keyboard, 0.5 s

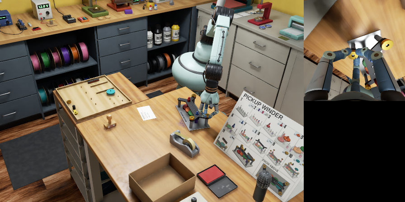R 294 942 1263, -2 100 -1, -81 -1 58, 14, tips 0 -16 146, 11 5 145, -11 14 146. Base. Camera 1824, 0 56 83, 100 -1 0

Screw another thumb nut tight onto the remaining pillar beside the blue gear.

> z11 thumb 0 -24 9 index 26 4 9 middle -17 30 12
